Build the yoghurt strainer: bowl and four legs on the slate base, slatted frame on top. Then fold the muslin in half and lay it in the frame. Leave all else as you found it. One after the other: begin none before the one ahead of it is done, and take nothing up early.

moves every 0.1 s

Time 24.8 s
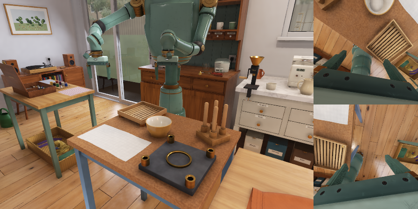C521 R412563527500600500402500522110e400488595 L513561508499600501402499521110e564522558

hold
B501501499
B504505495
B508511489
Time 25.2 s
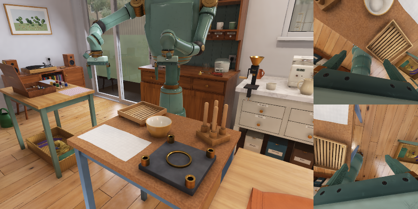C521 R412563527500600500403501523110e401488595 L513561507500600501402500522110e564522557

B512516484
B516521479
L501500499 B520526475
B523530470
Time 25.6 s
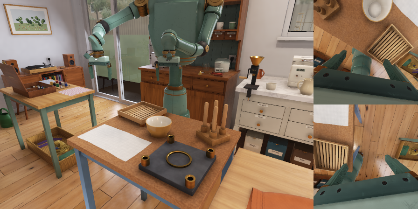C521 R415563525500600500404500528110e407488594 L514561500500600501404499527110e568522547

B526533467
R501499500 B528536464
B530538462
B531539460
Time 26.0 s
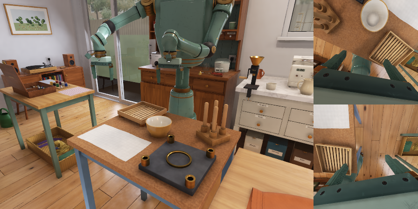C521 R418562523500600500407500538110e418488592 L515561487500600501407499537110e573522529

B532540459
B532540459
B531539460
B530538462
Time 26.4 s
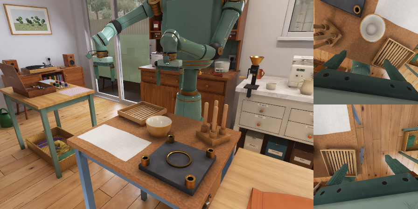C521 R423562519500600500413500550110e430488589 L513561471500600501413499549110e576522507

B528535465
B526533467
B522529471
B519525476
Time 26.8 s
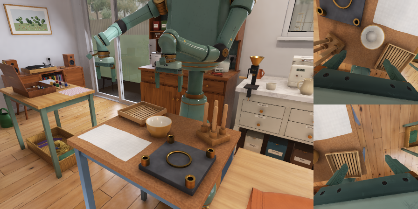C521 R425563516500600500418500557110e439488585 L511561460500600501417499556110e577522489

B515519481
B511514485
B507510490
hold
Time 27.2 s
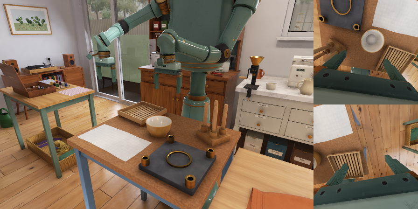C521 R426563515500600500420500560110e443488582 L510561456500600501420499559110e577522481

hold
hold
hold
hold
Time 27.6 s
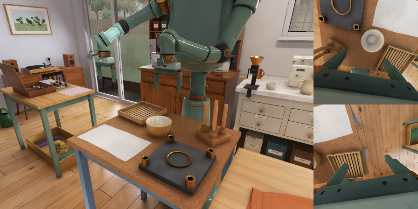C521 R426563515500600500420500560110e444488582 L510561456500600501420499560110e577522481

hold
hold
hold
hold
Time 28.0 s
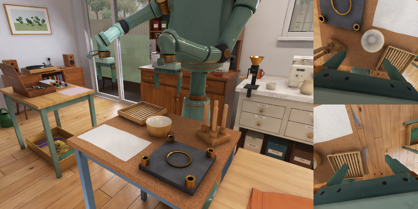C521 R426562515500600500420500560110e444488582 L510561456500600501420499560110e577522481

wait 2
L500500500
L496500502500501501500
L490502505501503503500e503497488
L485505509502505505500e506495479
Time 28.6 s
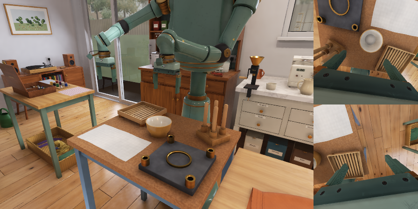C521 R426562515500600500420500560110e444488582 L508561457498600501421498561110e577521479

L484510510502506506500e508493472
L486515510503506507500e510490468
L492522508505505506500e513486464
L501527502506503505500e514483462
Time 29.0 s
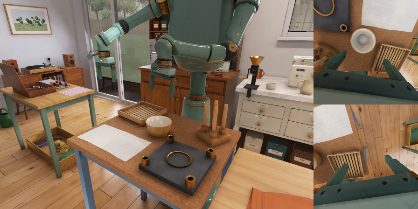C521 R426562515500600500420500560110e444488582 L502566461491599505426490567110e580517466

L511531493506500503500e517482461
L518532484505497502500e518480463
L523530477504494502500e518480468
L524525473503493502500e517481473
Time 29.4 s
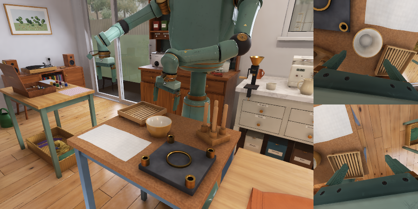C521 R426563515500600500420500560110e444488582 L507579457488599511426483565110e586509451

L522519474502493502500e515485479
L517513479501494501500e511489485
L510506488e506494492
L504502495e503497497
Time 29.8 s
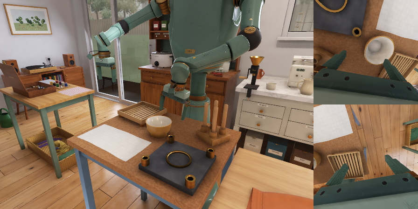C521 R426563515500600500420500560110e444488582 L515587447485598512421480557110e591505445

hold
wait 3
L500499500
hold
R500499500e499503501 Le503504497
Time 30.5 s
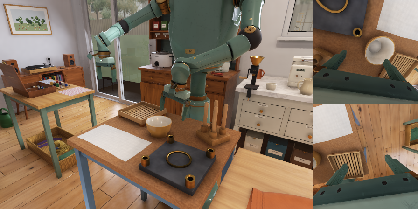C521 R426563515500600500420500560110e444488582 L515587446485598512421480558110e591504445

Re498505502 L500499501e504506495
Re498506503 Le504507494
Re498506502 Le504506494
R501499500e497507502 L500499500500499500500e504508494
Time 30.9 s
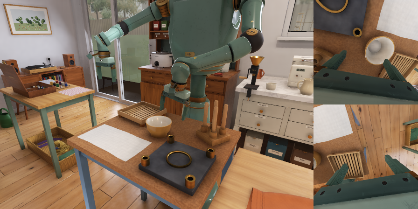C521 R426562515500600500420500560110e443491583 L515587447485598512421480558110e592507443

Re497508503 Le504509493
R500499501e497509503 Le504510493
Re497511503 Le504511492
Re497511502 Le504511492
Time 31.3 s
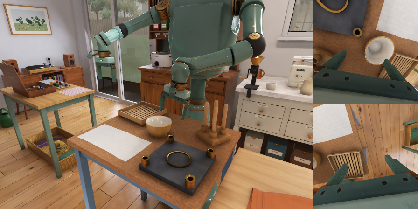C521 R426562515500600499420500560110e441495585 L515586447484598512420480557110e594511440

Re496512502 Le504511492
Re496512502 Le503512492
Re496513502 Le503512491
Re496513501 Le503512491
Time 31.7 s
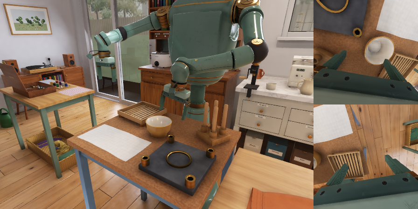C521 R426562515500600500420500560110e440500586 L515586446484598512420480557110e595516436

Re496513501 Le502512492
Re496513501 Le502512492
Re496513501 Le501512492
Re496513500 Le501511492
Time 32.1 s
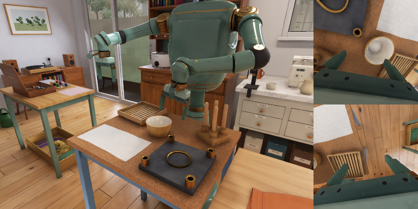C521 R426562515500600499420500560110e438505586 L515587447484598512420480557110e596522432

Re497513500 Le501511492
Re497513500 Le501511492
Re497513499 Le500511492
Re497513499 L501500500e500511492
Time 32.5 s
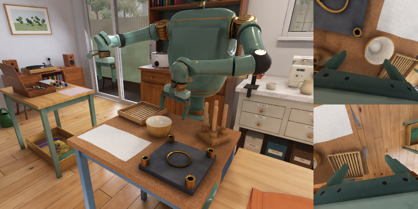C521 R426562515500600500420500560110e437511586 L515586446484598512420480557110e596526429

Re497513499 Le500510492
Re497512499 L500500500e499509493
R500500500e497510499 Le499508494
Re498509499 Le499507495
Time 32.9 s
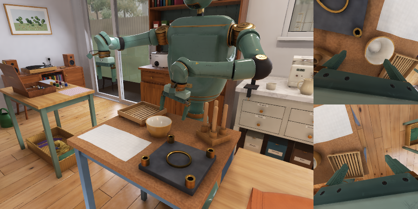C521 R426562515500600499420500561110e436516586 L515587446484598512420480557110e596530426

Re498508499 Le499506496
Re498506499 Le499505497
hold
R500501500e499504499 L500501501e500502498
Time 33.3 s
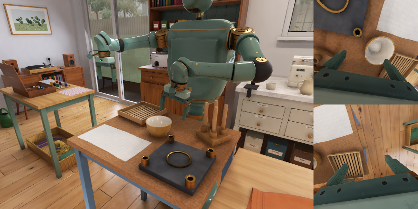C521 R426562515500600500420500560110e435518586 L515587446484598512420480557110e595532425

hold
hold
hold
R501500501
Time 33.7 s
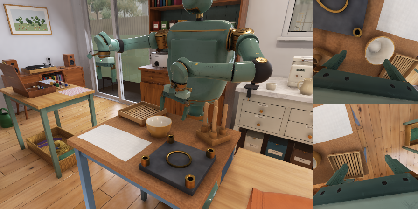C521 R426562515500600500420500560110e435519586 L515587446484598512420480557110e595532424

hold
hold
L499507501500500500460
L497515502500500500460
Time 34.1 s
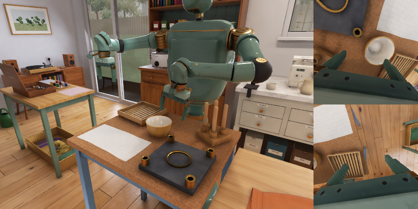C521 R426562515500600500420500560110e435519586 L515588447485598512420480557106e595533425

L496522504500501500460
L496525504500500500460
L496527504
L496527503499500501500
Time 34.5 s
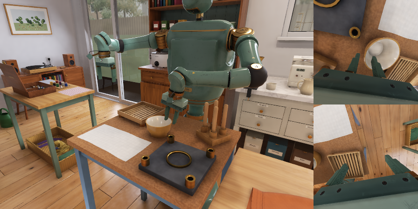C521 R426562515500600500420500560110e435519586 L513598448485598513420481557035e593539427

L497525503
L497521502
L498516501500500500500
L499511501
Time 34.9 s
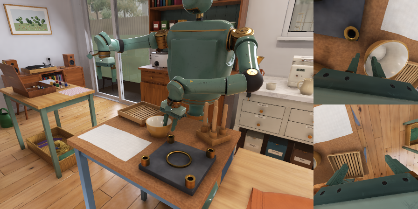C521 R426562515500600500420500560110e435519586 L511607449485598512420480557035e592544430

L500506501
hold
hold
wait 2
L500500500500500500465
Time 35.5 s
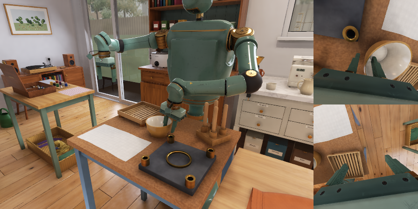C521 R426562515500600500420500560110e435519586 L511609449484598512420480557035e592545431

hold
hold
hold
hold
hold
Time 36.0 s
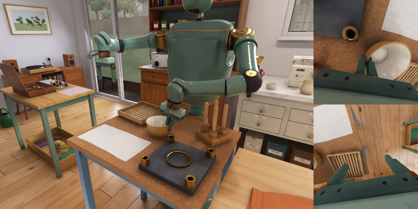C521 R426562515500600500420500560110e435519586 L511609449484598512420480557007e592545431

L501494500
L501488500
L500481500
L500476500
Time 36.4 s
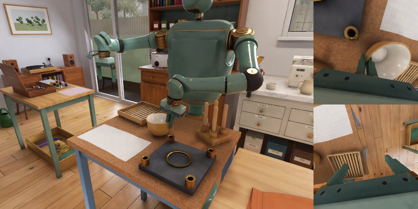C521 R426563515500600500420500560110e435519586 L511604449485598512420481557007e591543429

L501472500
L502470498
L504471492
L506474485
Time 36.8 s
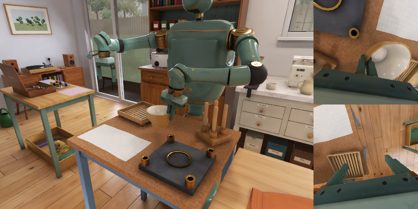C521 R426562515500600500420500560110e435519586 L513592447485598512420481557007e592536426

L509483476
L510492469
L511498466
L511500466
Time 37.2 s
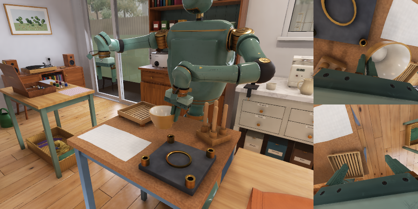C521 R426563515500600500420500560110e435519586 L517589434485598512420481557007e598532424

L511500467
L511499467
L511498467
L510497467
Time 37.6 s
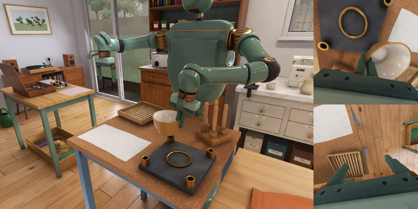C521 R426562515500600500420500560110e435519586 L521589420485598512420481557007e601532423

L510498468
L510500468
L509501468
L510501468
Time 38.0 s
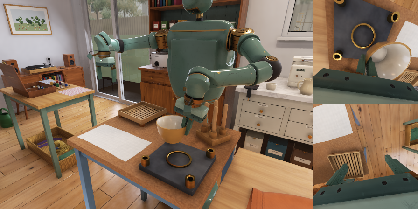C521 R426562515500600500420500560110e435519586 L524590408485598512420481557007e602531423

L510500468
L511499468
L510504472
L509510477
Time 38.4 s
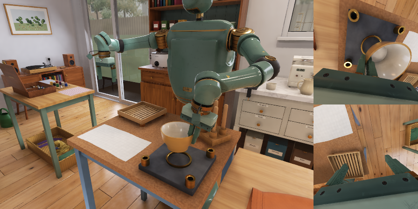C521 R426562515500600500420500560110e435519586 L529591393485598512420481557007e601530423

L506514486
L503515494
L501514500
L500511501
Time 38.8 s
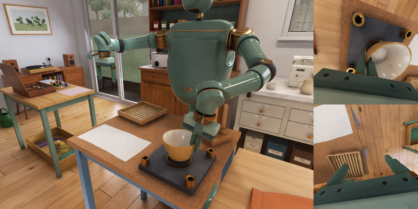C521 R426563515500600500420500560110e435519586 L530598391485598512420481557006e599533424

L500506502
L500501501
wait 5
L500498501
hold
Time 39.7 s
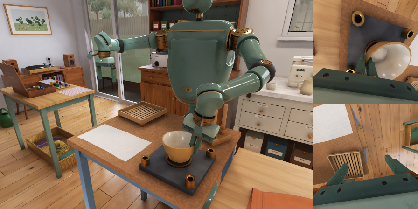C521 R426563515500600500420500560110e435519586 L530599391485598512420481557006e598534425

hold
hold
L501502500
L500505500
L500507501
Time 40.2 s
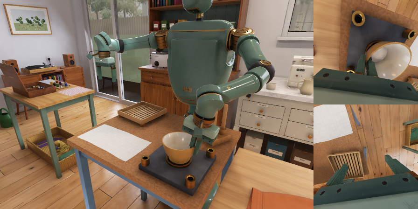C521 R426562515500600500420500560110e435519586 L530600391485598512420481557006e598535425

L500507500
L501506500
L501504500500500501500
L501502500
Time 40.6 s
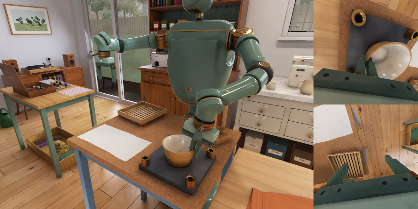C521 R426563515500600500420500560110e435519586 L530603391485598512420481557006e597536425

hold
hold
L500500500500500500529
hold
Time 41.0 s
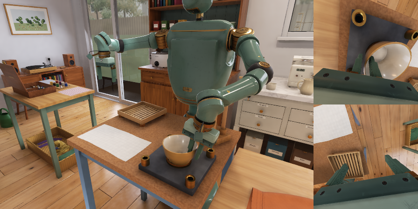C521 R426562515500600500420500560110e435519586 L530603390484598513420480557034e597536425

hold
hold
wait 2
L502492499
L503484498
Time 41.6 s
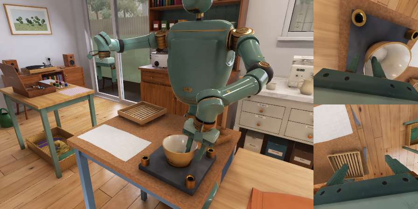C521 R426563515500600500420500560110e435519586 L530603390484598512420480557036e598536425

L504477498
L505474499
L507472500499503500500
L509473503498506501500
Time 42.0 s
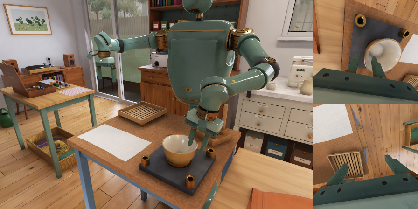C521 R426563515500600500420500560110e435519586 L532592390484598512421480558036e602531423

L510476507496510502500
L511478509495514502500
L512480511495517502500
L512481511495517502500
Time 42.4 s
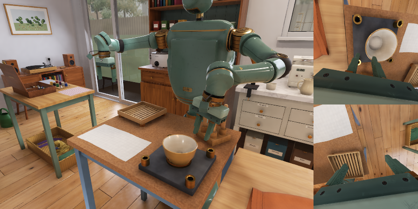C521 R426562515500600500420500560110e435519586 L537583393483598508434483573036e611528422

L512481513495517503500
L513481514495517503500
L513482515495516503500
L513484516495516503500
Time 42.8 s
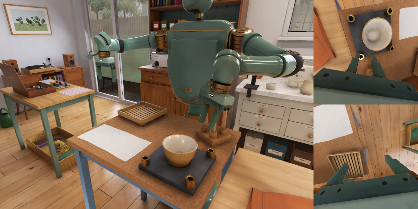C521 R426562515500600500420500560110e435519586 L542575399480598504454487588036e621526423

L513486519495517503500
L515488522495517503500
L517492525497516504500
L519496527498516506500
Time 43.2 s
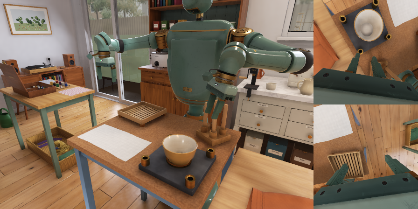C521 R426563515500600500420500560110e435519586 L547570406476597502475492596036e632524425

L520500530498517506500
L520502533498517506500
L520502535498516505500
L520501534499516505500
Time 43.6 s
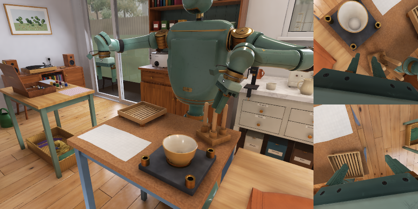C521 R426562515500600500420500560110e435519586 L557570421468595505502495600036e646523431

L519501530499515505500
L516500526499513505500
L514500523499511504500
L511500519499509503500
